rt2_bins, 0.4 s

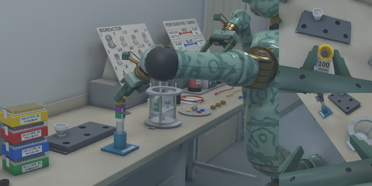R 377 -125 315, 27 70 -65, 92 -40 -5, 110. L 538 268 197, 69 -2 -73, -2 -100 0, 35. Base. Camera -327 1519 566, 52 -82 -23, -84 -54 2

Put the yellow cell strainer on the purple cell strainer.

0 128 128 128 128 128 128 0 129 128 121 128 128 128 254 128 128 128
